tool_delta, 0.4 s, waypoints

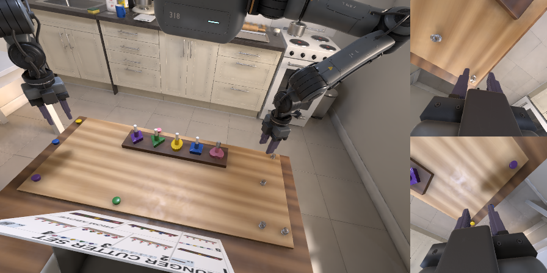R -426 447 506, 0 100 0, -76 0 -65, 42. L 299 519 524, 0 100 0, -27 0 96, 42. Base. Camera 604, 8 69 72, 99 -11 0

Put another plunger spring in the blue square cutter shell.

R500500500500500500500 L453491524501500500500 B500500500
